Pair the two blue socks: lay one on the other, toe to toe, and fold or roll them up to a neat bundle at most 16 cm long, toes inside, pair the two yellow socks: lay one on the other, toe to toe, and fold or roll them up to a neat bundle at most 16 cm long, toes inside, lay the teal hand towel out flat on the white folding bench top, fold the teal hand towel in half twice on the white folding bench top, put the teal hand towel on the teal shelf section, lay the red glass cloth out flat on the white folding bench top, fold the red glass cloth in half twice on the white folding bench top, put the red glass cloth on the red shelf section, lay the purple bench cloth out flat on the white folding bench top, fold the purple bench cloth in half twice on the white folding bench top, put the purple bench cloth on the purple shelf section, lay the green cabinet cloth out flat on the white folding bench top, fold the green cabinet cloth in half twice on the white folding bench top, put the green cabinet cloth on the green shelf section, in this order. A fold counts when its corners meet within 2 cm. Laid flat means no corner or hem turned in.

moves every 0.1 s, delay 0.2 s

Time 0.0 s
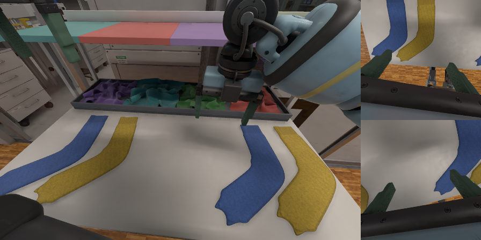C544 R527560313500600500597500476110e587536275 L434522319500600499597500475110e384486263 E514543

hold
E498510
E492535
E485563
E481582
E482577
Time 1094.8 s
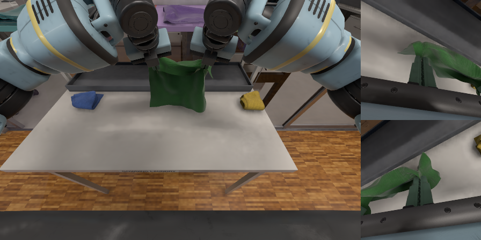C552 R522558355500583556597514479002e589537295 L479559355500583555597486521002e412537296 E500552

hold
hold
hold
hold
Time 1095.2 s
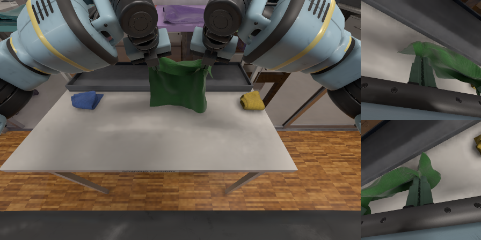C552 R522558355500583556597514479002e589537295 L479559355500583555597486521002e412537296 E500552

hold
R500501500 L500501500
R500502500e501498499 Le499497499
Re501494498 L500502500e499494498
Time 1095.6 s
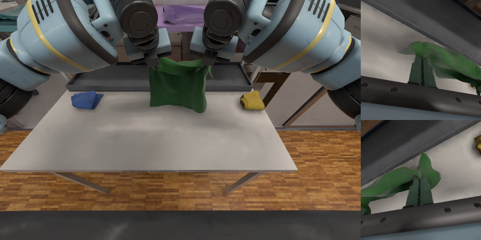C552 R522558355500583556597514479002e589537295 L479559355500583555597486521002e412537296 E500552

Re501491497 Le499492497
Re501491496 Le499491496
Re501490495 Le499489495
Re501488495 Le499488495
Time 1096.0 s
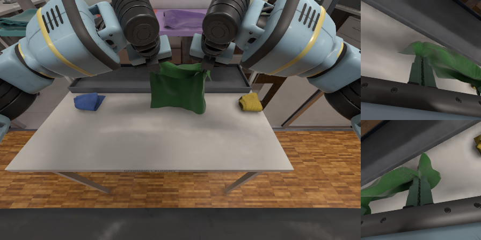C552 R522564357500583556597514479002e590539296 L479564357500583555597486521002e411540297 E500552

R500501500e501489495 L500501500e499489495
Re500490495 L500500500e500490495
R500498500e500491496 L500498500e500491496
Re500494497 Le500494497
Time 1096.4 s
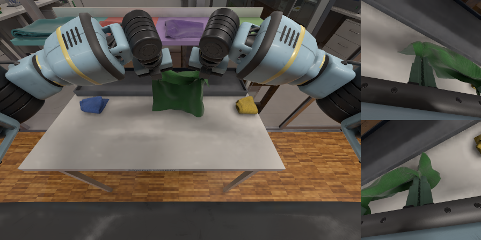C552 R522573361500583556597514479002e590544298 L479573360500583555597486521002e411544299 E500552

hold
hold
hold
hold
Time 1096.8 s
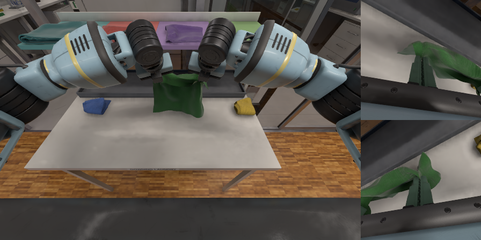C552 R522577363500583556597514479002e590545299 L479577362500583555597486521002e411545299 E500551

hold
hold
hold
hold
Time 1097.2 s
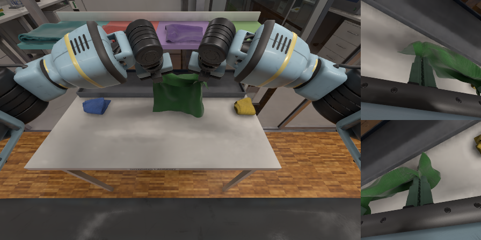C552 R522576363500583556597514479002e590545299 L479577362500583555597486521002e411545299 E500552

hold
hold
hold
hold
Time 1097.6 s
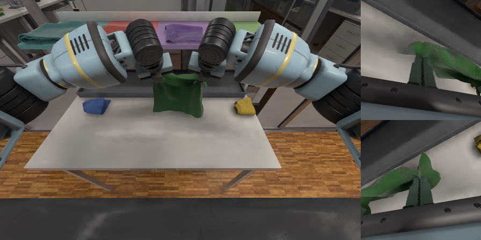C552 R522576363500583556597514479002e590545299 L479577362500583555597486521002e411545299 E500552

hold
R500499501500501500500 L500499501
R500498502500502501500 L500498502
R500496504500503502500 L500498504
R501494506499504503500 L500497506499500500500
R502493508499506503500 L499496508
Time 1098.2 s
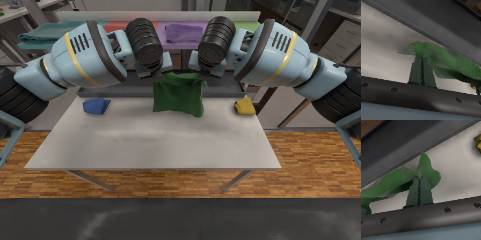C552 R522576363500583556596515477002e590545299 L479576363500583555597486520002e411545299 E500552

R502492508499507503500 L499496509499500501500
R501491509499507504500 L498496510499499501500
R501490510499507504500 L498495511
R502491510499508504500 L499495511499500500500
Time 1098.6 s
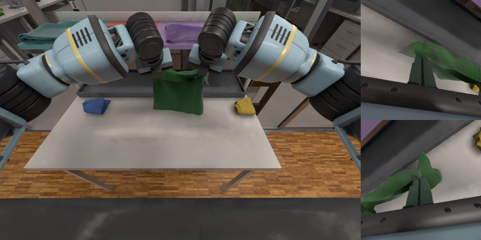C552 R523573367501584554593519468002e588544299 L479575366500584554597487521002e413544300 E500552

R502490510499508504500 L498495511499500501500
R502490510500508504500 L498495510499500501500
R501491509500507504500 L499496509
R501493508499506503500 L499497508499499500500
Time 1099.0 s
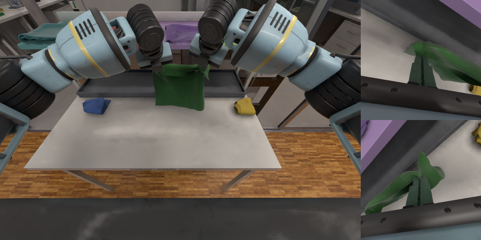C552 R523569371502585553587524458002e584542300 L478573371499585552597488521002e416542301 E500552

R501494507499505502500 L499497507
R501496505500504502500 L499498505
R501497503 L500498503500500501500
hold
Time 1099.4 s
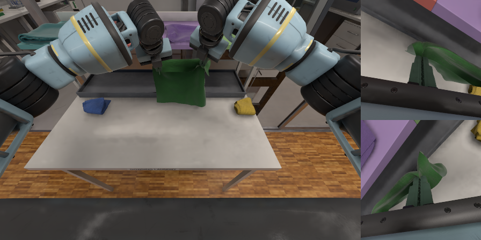C552 R524566374503586551582527450002e581540301 L478571374498586551597489522002e418541301 E500552

R501499501500501500500
hold
hold
hold
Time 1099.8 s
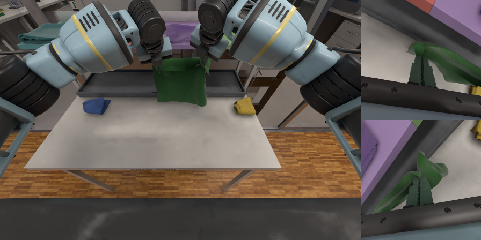C552 R524565375503586552581528448002e581540301 L478571375498586551597490522002e419541302 E500552

hold
hold
hold
hold
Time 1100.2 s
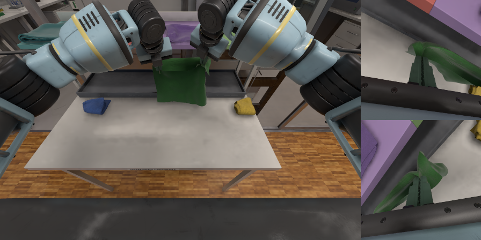C552 R524565375503586552581528448002e581540301 L478571375498586551597489522002e419541302 E500552

hold
hold
hold
hold
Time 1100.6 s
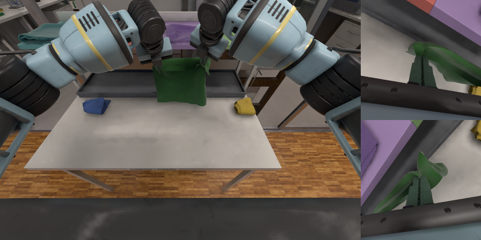C552 R524565375503586552581528448002e581540301 L478571375498586551597489522002e419541302 E500552

hold
hold
hold
hold
hold
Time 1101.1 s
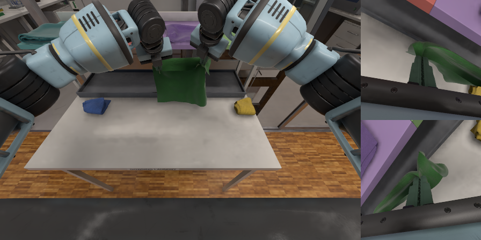C552 R524565375503586552581528448002e581540301 L478571375498586551597489522002e419541302 E500552

hold
hold
hold
R500501502 L499501502499500500500
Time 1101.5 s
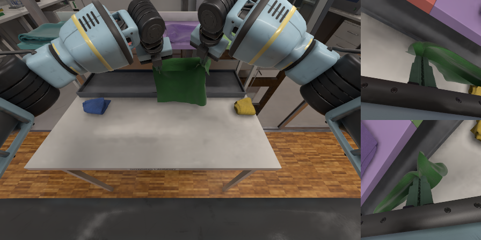C552 R524565375503586552581528448002e581540301 L478571375498586551597489522002e419541302 E500552

R500503505 L499504505
R500507509499500500500 L500508510
R500509512 L500511513499500500500
R500511514499500500500 L499513514
R500512513499500500500 L499514513499500499500
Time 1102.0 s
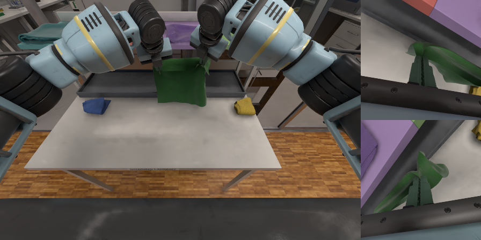C552 R524567377503586551581528448002e579541302 L478573377498586550597490522002e420541302 E500552

R499513510498500500500 L499514511498500499500
R500514506 L500514507498500500500
R500514501498500500500 L500515501498500500500
R500514496e502504500 L499517496498500500500
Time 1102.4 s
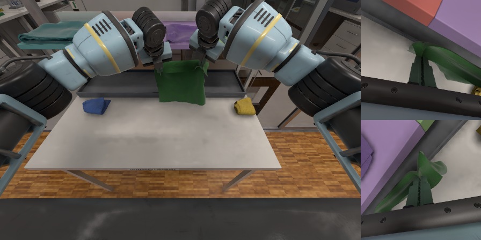C552 R524572382503587549581526448002e575542302 L478578383499588548597489522002e424544303 E500552

R499515493498499500500e505504499 L498517493498499500500
R499515491497499500500 L498516490498499500500
R500515488497499500500 L499515488498500500500
R501512486498499499500 L500511487498500500500e491503498
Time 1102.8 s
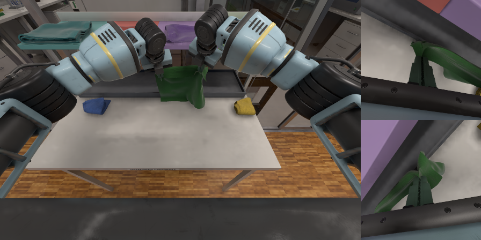C552 R524578381503588547582525448002e576545302 L478585382499589546597490522002e424547302 E500552

R501511484498499499500 L500509484498500500500
R500510483498499499500 L500508482498500500500
R500510483498498499500 L500509481498500500500
R500510482 L500508482498500500500
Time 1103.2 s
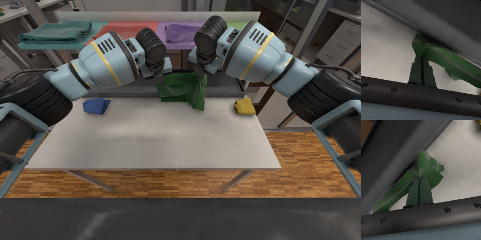C552 R524584376503590544583523449002e579548301 L477591376499590543597490522002e420549302 E500552

R500511480499498500500 L500508481
R500511479499498500500 L499508480499500500500
R501511480498498499500 L500509479
R500511480498497499500 L500508480498501500500
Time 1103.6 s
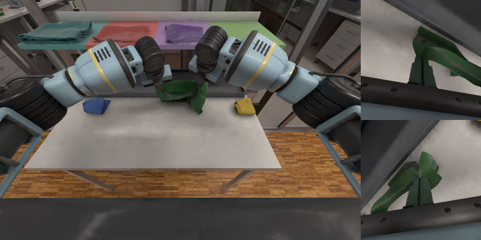C552 R523588368502591542584521451002e584551300 L477594368499591541597491523002e416552300 E500552

R500509484499498499500e509502497 L500506484e492501498
R500506489 L500504489
R500503494 L500502494
R500501498499499500500
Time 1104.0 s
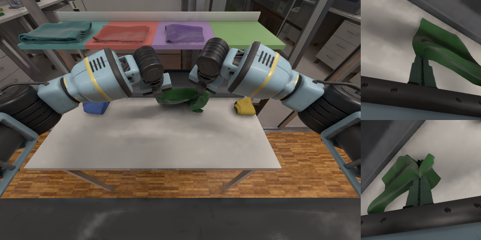C552 R523593359502591541586520453002e588554298 L477597360500592540597491521002e411554299 E500552

R500500500
R500500500500500500500
hold
hold
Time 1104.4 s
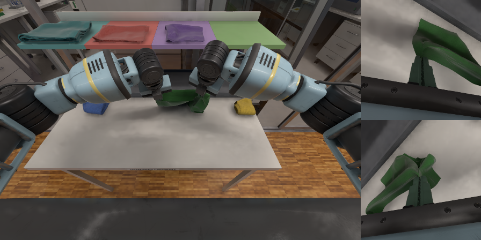C552 R524593358501592540587519454002e589554298 L477598358500592540597491522002e411554298 E500552

hold
hold
hold
hold
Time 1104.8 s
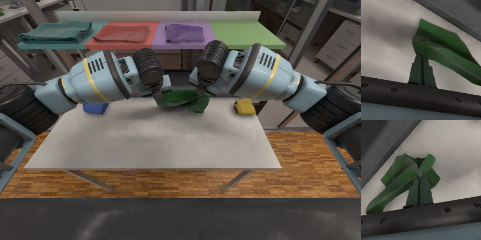C552 R523593358502591541587519454002e589554298 L477598358500592540597491522002e411554298 E500552

hold
R500496499 L500497499
R500492499 L500495498
R499487497 L500491497
R498483496 L500489495
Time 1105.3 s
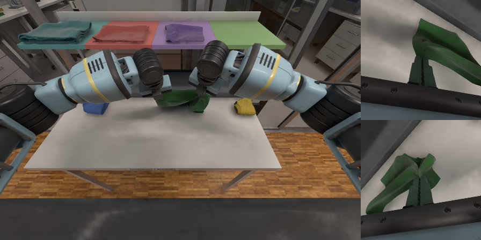C552 R523593358502591540587519454002e589554298 L477597358500592540597491521002e411554298 E500552

R498480495 L500487494500500501500
R499481494 L500488494
R499485494 L500490493
R500488494 L500493493
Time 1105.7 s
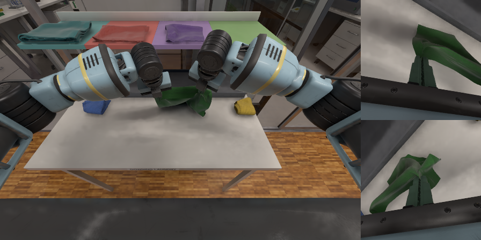C552 R523586356501591541587519454002e589551299 L477593356499592540597491521002e410552298 E500552

R500492493 L500496492
R500495492 L500498491
R500497490499500500500 L500499490
R500498489 L501499489
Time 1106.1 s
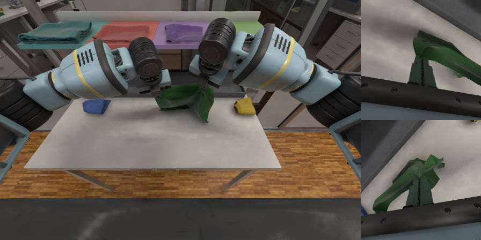C552 R523581353502591541587519454002e589549299 L477590353499592540597492521002e409551298 E500552

R500498489499500500500 L501499489499500500500
R500498490 L501499490
R501499492499501500500e503496499 L500499493499500500500
R500500494 L500500495
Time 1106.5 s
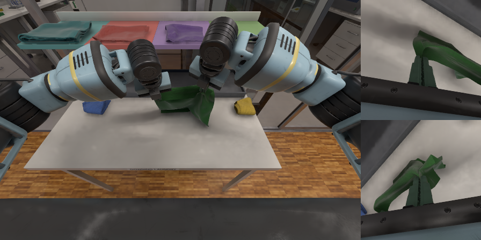C552 R523579349501592540587519454002e591549298 L478589348499592539597492521002e408551298 E500552

hold
hold
hold
hold
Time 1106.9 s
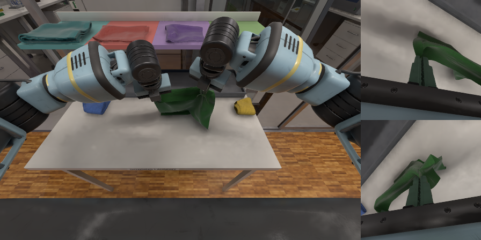C552 R523579346502592539586518453002e591548298 L478589346499592539597492521002e407551298 E500552

hold
hold
hold
hold
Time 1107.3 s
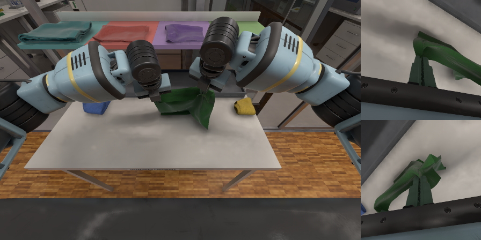C552 R523579346502592539586518453002e591548298 L478589346499592539597492521002e407551298 E500552

R500498500 L500497500
R500495501 L500494501
R501491502 L500491502
R501489503501499500500 L500488503e501490501
R501488504 L500486504501500500500
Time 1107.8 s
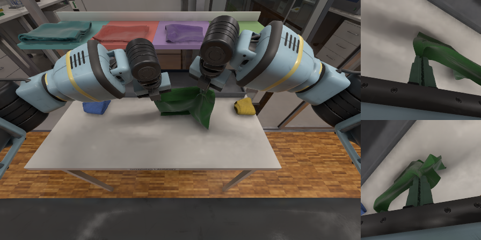C552 R523578346502592539586518453002e591547298 L478588346499592539597492521002e407551298 E500552

R501488505501500500500 L500487505
R501490505 L500489506
R500492506501500500500 L500490507
R500495507 L500493507501500500500
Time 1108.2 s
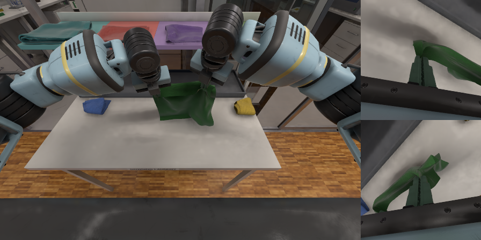C552 R523574348501592540587519454002e591545299 L478583348499592539597492521002e408547298 E500552

R501498509501500499500 L500495509
R501499511501499499500 L500496511
R500499513 L500497513501499500500
R500498515 L500497515
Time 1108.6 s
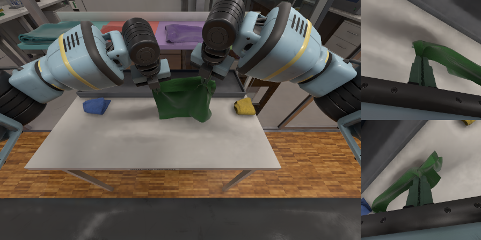C552 R523571351502591541587519454002e590544299 L478579351499592540597492521002e409546299 E500552

R500499516501499500500 L500497516
R500499516 L500497516
R500499515501499499500 L500497516501500500500
R500499515 L500498515
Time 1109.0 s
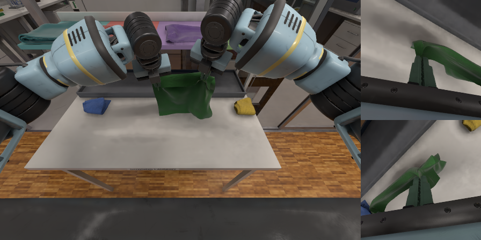C552 R523571358501591542587519455002e587543300 L478578357499591541597492522002e412545300 E500552

R501500514501499499500 L500499514
R501500514 L500500513501500500500
R500500513500499500500 L500500513
R499500512500499500500 L500500512
